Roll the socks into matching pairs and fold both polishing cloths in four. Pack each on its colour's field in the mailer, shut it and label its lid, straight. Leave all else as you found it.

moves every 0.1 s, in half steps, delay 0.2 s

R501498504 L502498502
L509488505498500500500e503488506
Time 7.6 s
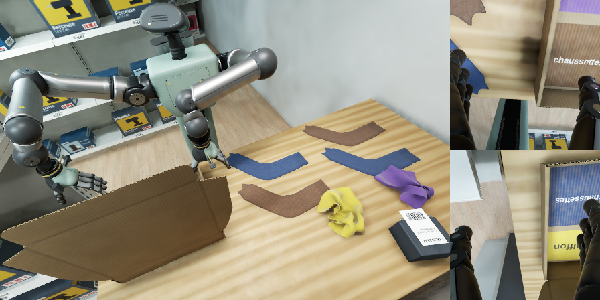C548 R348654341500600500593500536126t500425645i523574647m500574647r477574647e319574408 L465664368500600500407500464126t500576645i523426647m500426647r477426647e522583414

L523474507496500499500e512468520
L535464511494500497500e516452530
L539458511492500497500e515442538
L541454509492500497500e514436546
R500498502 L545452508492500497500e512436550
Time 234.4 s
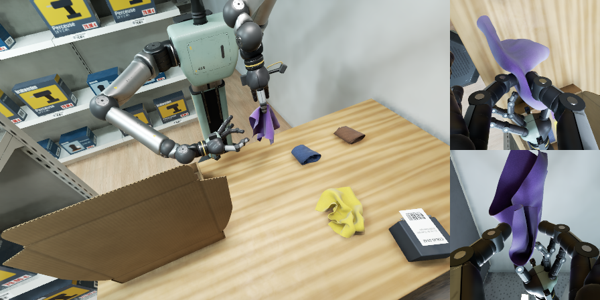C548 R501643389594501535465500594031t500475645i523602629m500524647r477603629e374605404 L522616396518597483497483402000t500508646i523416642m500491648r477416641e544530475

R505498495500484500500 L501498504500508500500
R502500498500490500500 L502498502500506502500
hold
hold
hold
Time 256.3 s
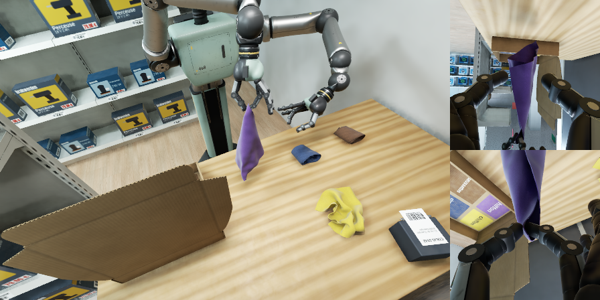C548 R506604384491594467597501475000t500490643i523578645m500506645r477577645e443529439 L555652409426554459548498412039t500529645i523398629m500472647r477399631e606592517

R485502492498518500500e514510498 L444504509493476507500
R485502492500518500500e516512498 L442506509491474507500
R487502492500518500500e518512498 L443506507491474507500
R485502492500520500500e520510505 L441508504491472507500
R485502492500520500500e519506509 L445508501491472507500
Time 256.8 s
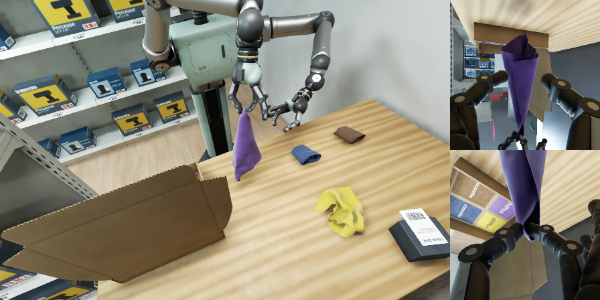C548 R503605381485594469591500458000t500490643i523578645m500506645r477577645e447531440 L539654411436546438568496427039t500529645i523398629m500472647r477399631e606598527

R485502492500520500500e519508507 L445510501491472507500
R485500492500520500500 L446508499491472507500
R485502490500520500500 L448506497491470507500
R485502490500518500500 L452504494491470507500
R485502492498518500500 L453504492491470507500e490542438
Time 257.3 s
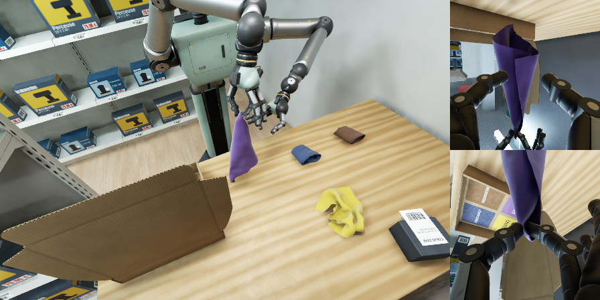C548 R500606379480594473581501441000t500490643i523578645m500506645r477577645e451533440 L525656411452536420585496448039t500529645i523398629m500472647r477399631e606605522

R485504494498518500500e516510502 L453506492491470507500
R485502492500518500500e517510506 L455504490489472507500
R487500494500518500500e520510505 L455504490489472507500r500498498
R489500494500516500500e516512500 L459504487488472502500m500501500r500497497
R489502494500514500500e515516496 L464506485488472500500
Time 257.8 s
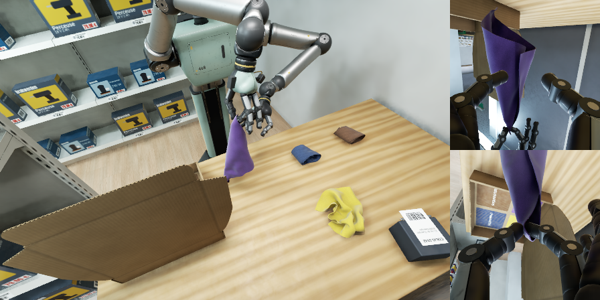C548 R496607376475594476570500428000t500490643i523578645m500506645r477577645e454535441 L514657408474527407596499473039t500529645i523398629m500472647r477399631e599621504

R490500497500510500500e511518493 L479506489492482499500
Re508518487
L496496499496496499500t500499500m500501500r500498498
R494500501500504500500 L485498492492490499500t500497499m500504499
R488502496500510500500 L474502481488482498500t500499500m500501500e421586470
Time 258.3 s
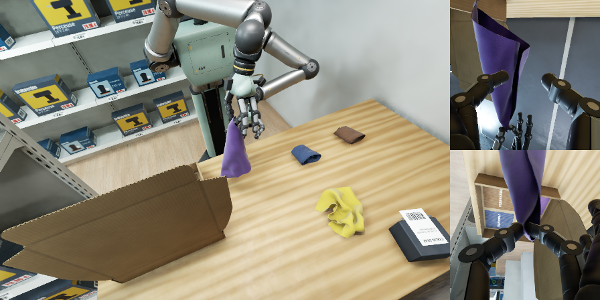C548 R495607375473594479563500422000t500490643i523578645m500506645r477577645e455537439 L509659405488521403599499488038t500529645i523398629m500473647r477400631e589637495

L469504472486476498500t500498500m500503500e402600477
L472504470486474500500t500495499i500502502m500507498r500499499e397594487
L476504471488474500500t500501500i500500499m500499500r500497497e400580495
L481504473488476498500t500497499i500501500m500504499r500497498e404568506
L484502472488478498500t500500501i500499499m500497502r500496496e412556509
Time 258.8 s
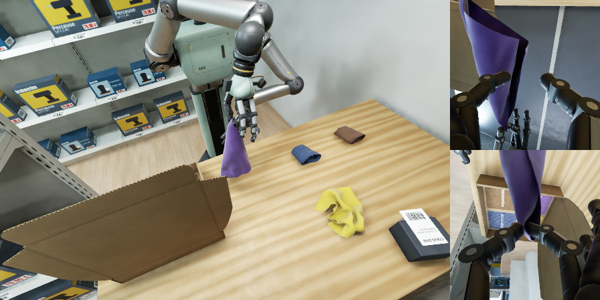C548 R494608374472594480559500420000t500490643i523578645m500506645r477577645e456538438 L503660398506511401600499506030t500526644i523398630m500478645r477401632e564661490

L486502472490480499500t500500501m500499501e418546507
L486502472490482499500t500499500m500501500r500498498e425534502
L487502476492484499500t500500501i500496496m500499500e436524500
L492502487494490499500i500497497e460512499
L496500497e486504500
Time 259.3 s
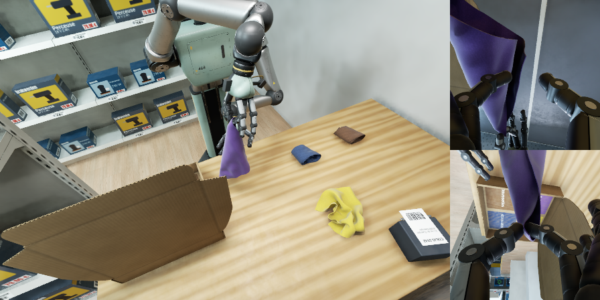C548 R494608374472594480559500420000t500490643i523578645m500506645r477577645e456538438 L500661391525501403597500525031t500526645i523400631m500477646r477398629e543673492

Li500498498
Lt500500499
hold
L498498500
hold
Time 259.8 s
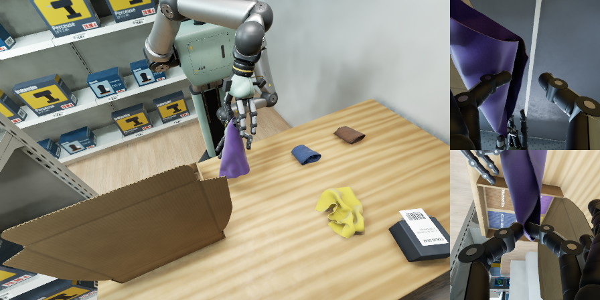C548 R494608374472594480559500420000t500490643i523578645m500506645r477577645e456538438 L499661389528500404596500528032t500526645i523400632m500476646r477397629e541673492

hold
hold
hold
hold
hold
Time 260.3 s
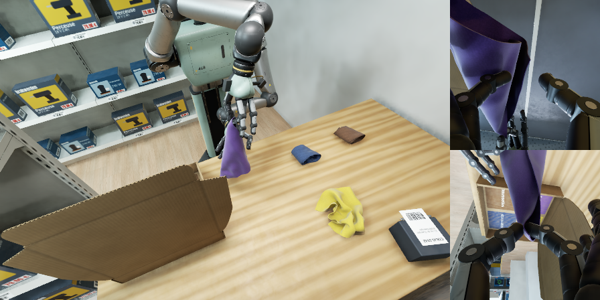C548 R494608374472594480559500420000t500490643i523578645m500506645r477577645e456538438 L499661389528500404596500528032t500526644i523401632m500476646r477397629e541673492

hold
hold
hold
hold
hold
hold
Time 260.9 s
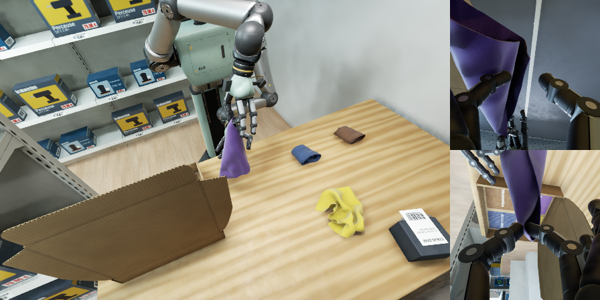C548 R494608374472594480559500420000t500490643i523578645m500506645r477577645e456538438 L499661389528500404596500528032t500526644i523401632m500476646r477397629e541673492

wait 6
L505498507
L515500510t500499500m500501500e510506519
L517500510t500498500m500504499r500501501e509508525
L515498510t500500501m500501500r500499500e509506523
L511498506500500500500t500498500m500504499r500501501e506504519
L506498501t500500501i500496496m500499500r500500499e500506514
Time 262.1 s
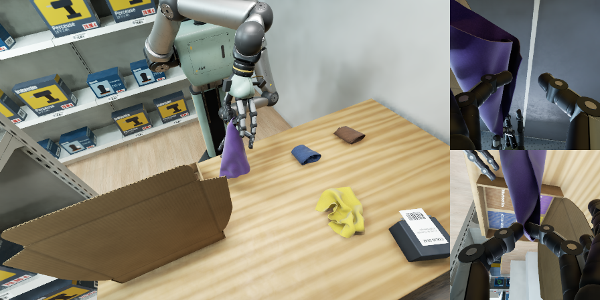C548 R494608374472594480559500420000t500490643i523578645m500506645r477577645e456538438 L503661391528500404596500528029t500525645i523401632m500478646r477397629e543675496

L505496491e497504508
L506496483m500498501r500497497e498502502
L507498479e496500499
L503500478r500496496e492502499
L492498481t500500499r500496496e482504498
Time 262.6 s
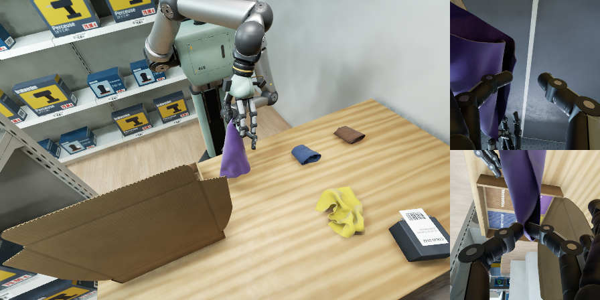C548 R494608374472594480559500420000t500490643i523578645m500506645r477577645e456538438 L505661388528500404596500528030t500525645i523400632m500477646r477400632e542675498

L484498486e476506497
L488498486e478506499
L498496486e486504500
L502496484
L504498484
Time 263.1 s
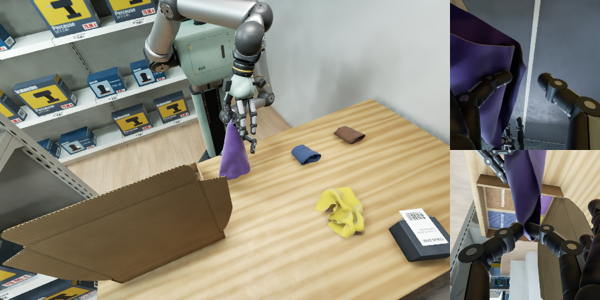C548 R494608374472594480559500420000t500490643i523578645m500506645r477577645e456538438 L503661383528500404596500528030t500525645i523400632m500477647r477400631e537677498

L504498484
L504496486
L503496492
hold
hold
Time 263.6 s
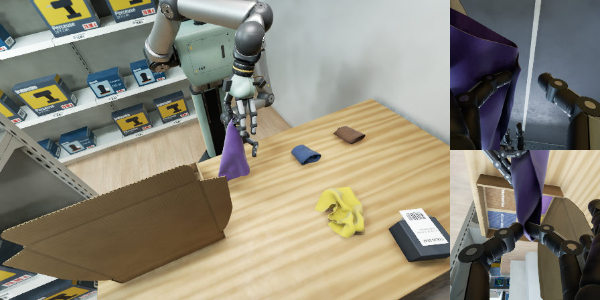C548 R494608374472594480559500420000t500490643i523578645m500506645r477577645e456538438 L505661378528500404596500528030t500525645i523400632m500477647r477400631e537676496

hold
hold
hold
hold
hold
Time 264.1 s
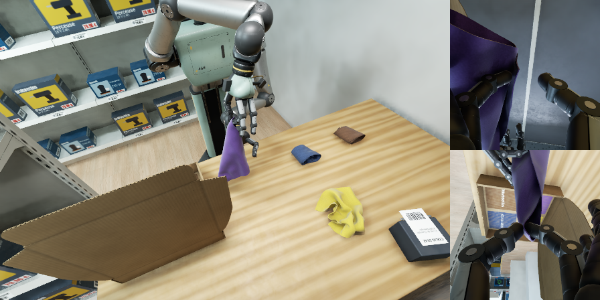C548 R494608374472594480559500420000t500490643i523578645m500506645r477577645e456538438 L505661378528500404596500528030t500525645i523400632m500477647r477400631e537676496

hold
L498500498i500497497m500501499r500497498
L499500496t500497499i500498498m500507498r500498499
L501500494t500499500i500497497m500502500r500498498
L501500492m500499500
L501500492t500497500i500497497m500503500
L499500494t500500501i500496496m500500501
Lt500497501m500504501
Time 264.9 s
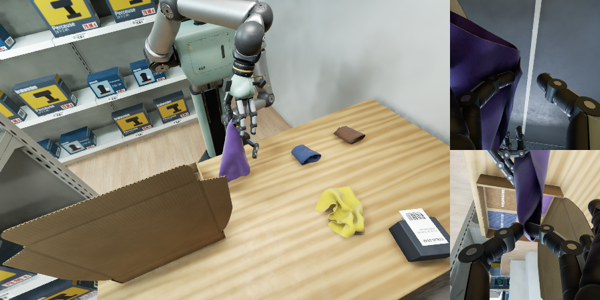C548 R494608374472594480559500420000t500490643i523578645m500506645r477577645e456538438 L505661376528500404596500528027t500524644i523401633m500479646r477400631e537676495

L496498499t500496501i500496496m500504501
Lt500495500m500505500
L494498501t500494500m500506500
L494498501t500494500m500505500
Lt500495500m500506500
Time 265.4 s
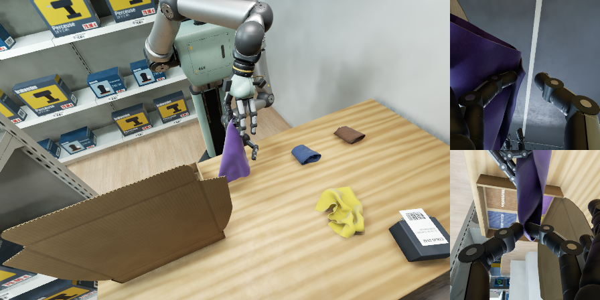C548 R494608374472594480559500420000t500490643i523578645m500505645r477577645e456538438 L505661375528500404596500528017t500519645i523402633m500484647r477400632e536676495

L496498501t500495500m500506500
Lt500494500m500506500
Lm500506500
Lt500494500m500506500
Lt500494500m500506500
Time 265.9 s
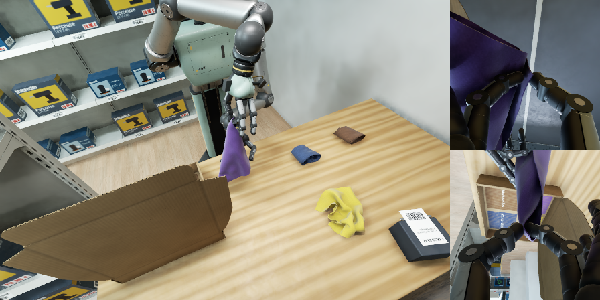C548 R494608374472594480559500420000t500490643i523578645m500505645r477577645e456538438 L504661375528500404596500528002t500512645i523402633m500492647r477400632e536676494

Lt500494499m500506499
Lt500497499m500505498
Lt500492496i500496497m500513494r500498498
Lt500488495i500499500m500518491r500501501
Lt500486494i500503503m500522489r500505504
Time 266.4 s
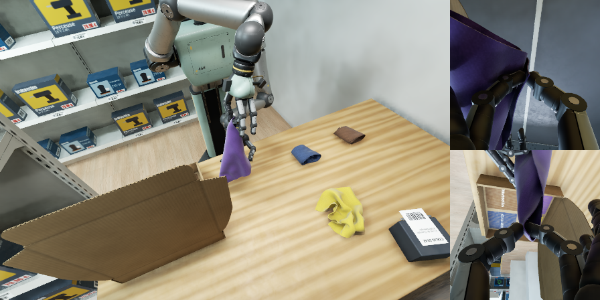C548 R494608374472594480559500420000t500490643i523578645m500505645r477577645e456538438 L504661375528500404596500528000t500510646i523402633m500494649r477400632e536676494

Li500507506r500507505
Lt500487494i500508506r500507505
Li500506505r500507505
Li500504503r500507504
Lr500507504
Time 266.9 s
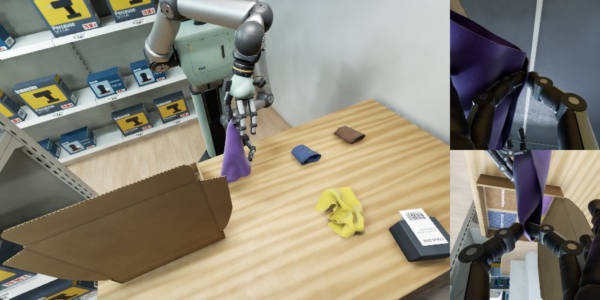C548 R494608374472594480559500420000t500490643i523578645m500505645r477577645e456538438 L504661375528500404596500528000t500509646i523408638m500495648r477408637e536676494

Lr500505503
Li500501501r500506503
hold
hold
Lr500504502
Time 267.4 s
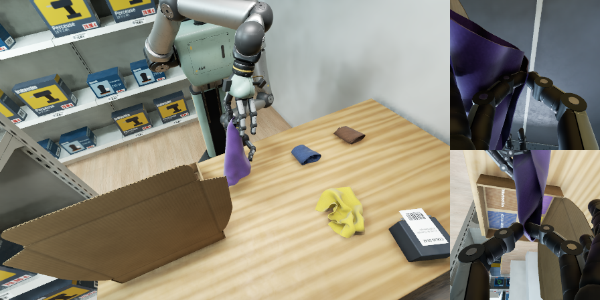C548 R494608374472594480559500420000t500490643i523578645m500505645r477577645e456538438 L504661375528500404596500528000t500509646i523411640m500495648r477418643e536676494

hold
Lr500503501
hold
hold
hold
hold
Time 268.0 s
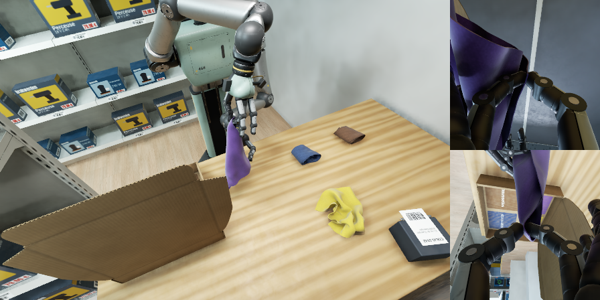C548 R494608374472594480559500420000t500490643i523578645m500505645r477577645e456538438 L504661375528500404596500528000t500509646i523411640m500495648r477422645e536676494

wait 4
R496502503500494498500 L503496508504510501500
R495506505502490498500 L506496517508518503500
R497506508504486499500e484488498 L509496523508522503500
R497506508504486499500e484486502 L507496525508524501500
R495504507502486498500 L507494525510524501500
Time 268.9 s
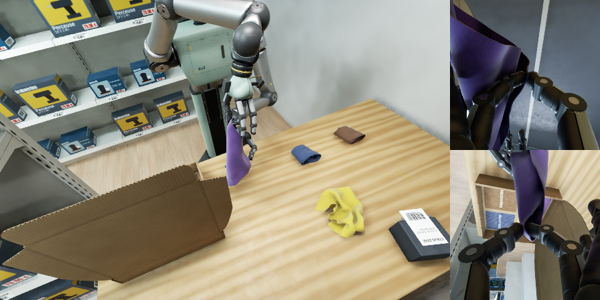C548 R494609374474594480563501423000t500490643i523578645m500505645r477577645e454537437 L504661377519504402598500520000t500509646i523411640m500495648r477422645e541675497

R495506507502484498500 L505492525510524501500
R495506505504484497500 L505492527510524499500
R497506508504484497500 L505494527512524500500
R495506509504484499500 L504492529512526500500
R494506511504484499500 L504492529512526500500
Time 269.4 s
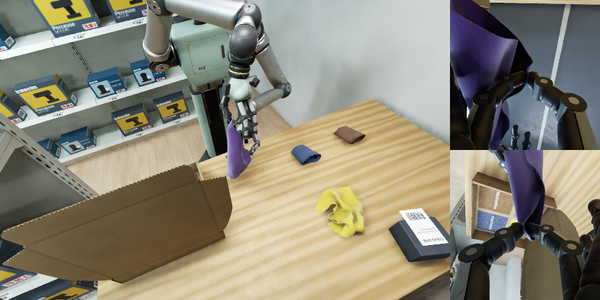C548 R493611376479596480574502433000t500490643i523578645m500505645r477577645e448534437 L506660384498513401600500498000t500509646i523411640m500496648r477422645e561669505

R495506509504484499500 L502492529512526498500
R495506509504484497500 L500492528512526498500
R495508509504482497500 L505490527515528496500
R494508511504482499500 L507490527515528496500
R496506512504482499500 L509490525515528494500
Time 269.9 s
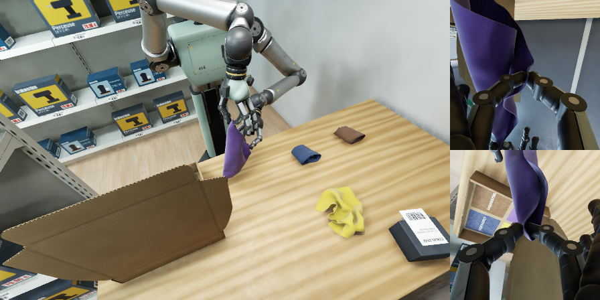C548 R493613378483597481584503445000t500490643i523578645m500505645r477577645e441532435 L507659392475525406597500475000t500509646i523411640m500496648r477422645e581655511

R494506511504482497500 L509490523515528494500
R494506511504482497500 L514488520517526494500
R494506511504482499500 L514486518517526492500
R496504514504482499500 L518484518517528490500
R496506514504482497500 L520484519518528488500
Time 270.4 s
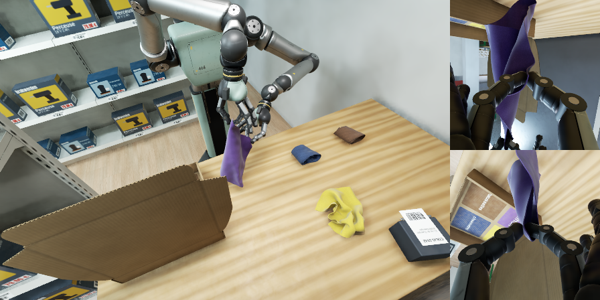C548 R492615381488598482592504461000t500490643i523578645m500505645r477577645e435530433 L510656398456539419588500452000t500509646i523411640m500496648r477422645e594638512

R496506514504482497500 L522482517516528488500
R494506513504480499500 L523482513516528486500
R494504513504480499500 L523480511516526486500
R496504512506480497500 L525480509516526484500
R496506512506480497500 L525480507516528482500
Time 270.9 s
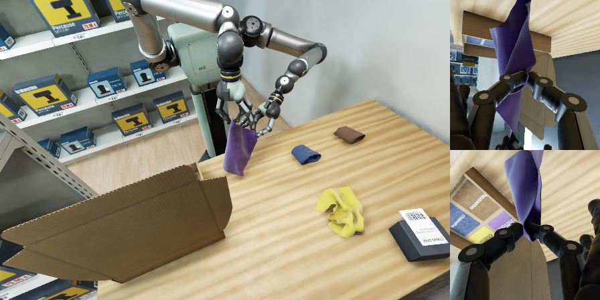C548 R492617384494599484598503480000t500490643i523578645m500505645r477577645e429529431 L517652403443557442571500430000t500509646i523411640m500496648r477422645e600622506

R494506513504482499500 L526480505516528482500
R494506513504482499500 L526478501514526482500
R496504516504480497500 L524478499513526481500e491452448
R496504516504480497500 L522478499511528481500e489440446
R494504515504480497500 L523478497511528481500e486432450
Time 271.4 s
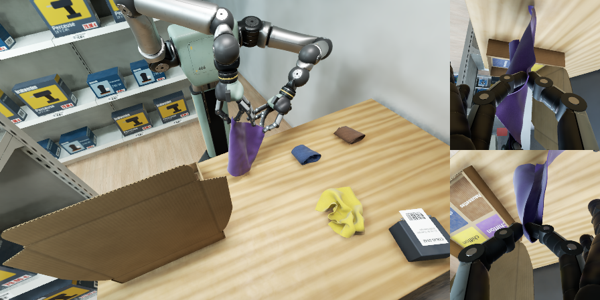C548 R492619388498599489600502498000t500490643i523578645m500505645r477577645e425529430 L525648405442573465552500414000t500509646i523411640m500496648r477422645e599611494

R494504515504484499500 L521480495509526479500e480434449
R496504514504488499500 L517482492507524481500e480436451
R499502510 L509488495506516489500
hold
R497498504500500500500 L498498502500500498500
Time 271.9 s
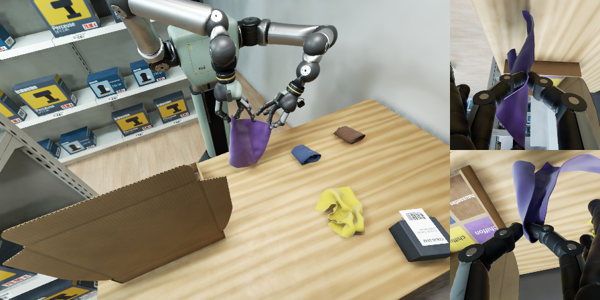C548 R492621391501600492599500511000t500490643i523578645m500505645r477577645e422529429 L531643403448584483531500405000t500509646i523411640m500496648r477422645e595595483

hold
hold
hold
R496498499
hold
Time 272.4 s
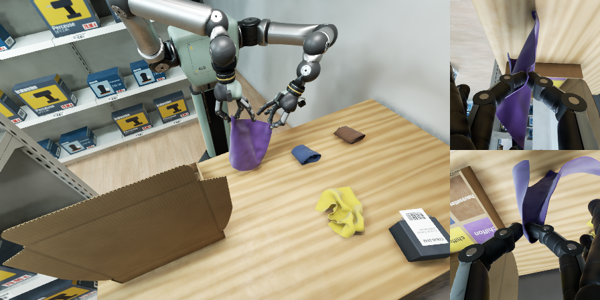C548 R492621391501600492599500512000t500490643i523578645m500505645r477577645e422529429 L531643403449584483531500405000t500509646i523411640m500496648r477422645e595595483

hold
L496498501
hold
hold
hold
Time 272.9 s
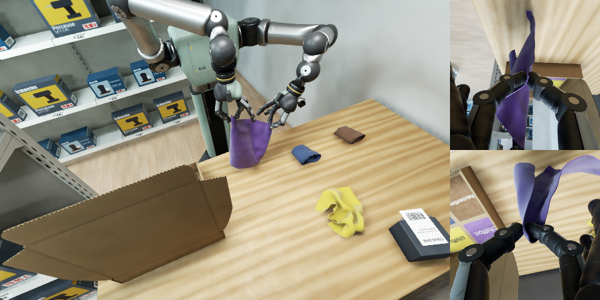C548 R492621391501600492599500511000t500490643i523578645m500505645r477577645e422529429 L531643403449584483531500405000t500509646i523411640m500496648r477422645e595595482

hold
hold
hold
hold
hold
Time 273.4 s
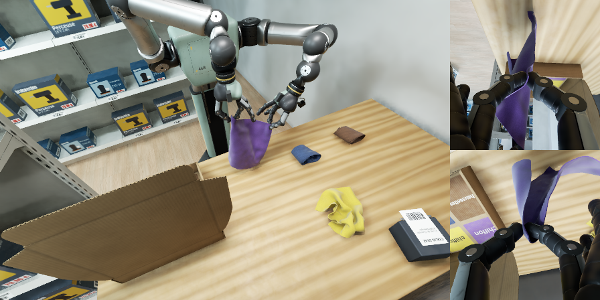C548 R492621391501600492599500511000t500490643i523578645m500505645r477577645e422529429 L531643403449584483531500405000t500509646i523411640m500496648r477422645e595595482

hold
hold
hold
hold
hold
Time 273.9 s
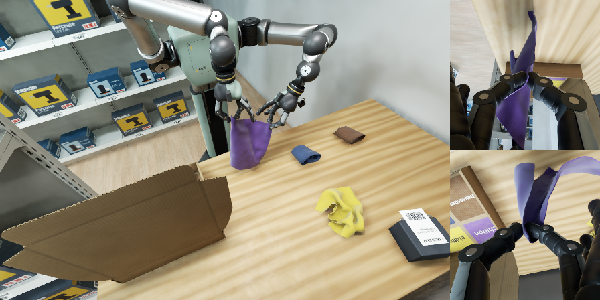C548 R492621391501600492599500511000t500490643i523578645m500505645r477577645e422529429 L531643403449584483531500405000t500509646i523411640m500496648r477422645e595595482

hold
hold
hold
hold
hold
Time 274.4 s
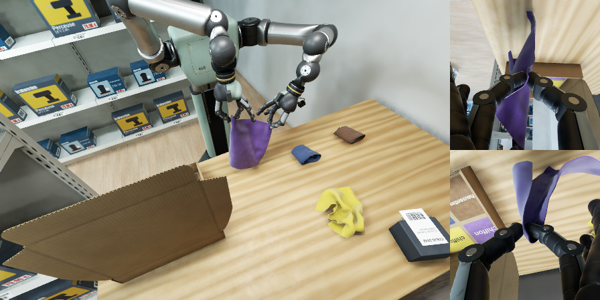C548 R492621391501600492599500511000t500490643i523578645m500505645r477577645e422529429 L531643403449584483531500405000t500509646i523411640m500496648r477422645e595595482

hold
hold
hold
hold
hold
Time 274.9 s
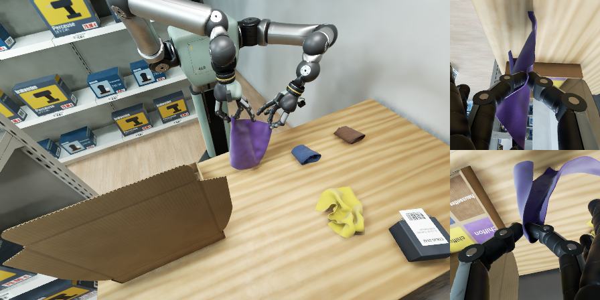C548 R492621391501600492599500511000t500490643i523578645m500505645r477577645e422529429 L531643403449584483531500405000t500509646i523411640m500496648r477422645e595595482

hold
hold
R497502510500498500500 L504490497503512492500e485470476
R498504516500496500500 L511480491504522482500e469438458
R496504516502496500500 L510474485505526478500e458424450
R496502518502496500500 L510476483505526476500e452424451
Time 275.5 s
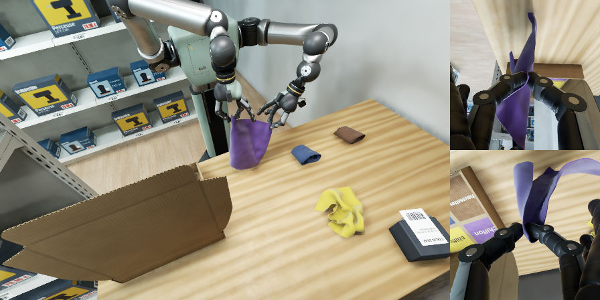C548 R492621392501600492599500513000t500490643i523578645m500505645r477577645e421529429 L532642403451586487526500403000t500509646i523411640m500496648r477422645e592589478

R497502520502496500500 L511476481503526476500e445416457
R499504520502496500500 L510476483501526476500e441420460
R501504522502496500500 L508474483501524476500e436428463
R501504522500496500500 L504476482499524478500e436436467
R499504522500494500500 L503476480499524480500e433442471
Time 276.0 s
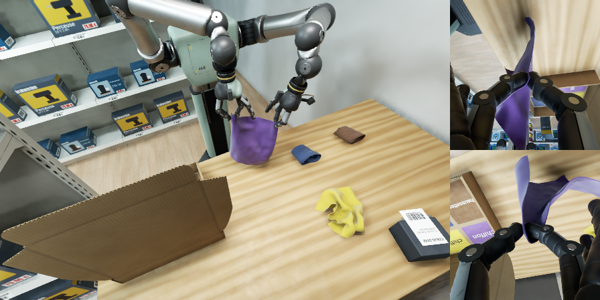C548 R492622397501600494599500516000t500490643i523578645m500505645r477577645e421529429 L536636398469595500501500400000t500509646i523411640m500496648r477422645e578568468

R499504522 L503478480498524482500e435450473
R501502522502496500500 L498482482498524484500e438456478
R501504524502496500500 L496486481496524485500e442462482
R501504524502496500500 L496490485498524488500e446470485
R503502527502496500500 L496490485497524492500e451474488
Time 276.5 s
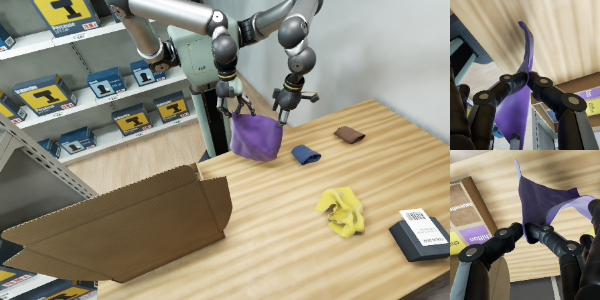C548 R493624402500600495598501520000t500490643i523578645m500505645r477577645e421529430 L537631392486599503479500402000t500509646i523411640m500496648r477422645e562554463

R503502527502496500500 L494492487497524494500e459478491
R503502527502496500500 L491494489497524496500e463488489
R503502525502496500500 L491496489497524496500
R503504527500496500500 L491496491499522496500
R503502527500496500500 L489496491499522496500
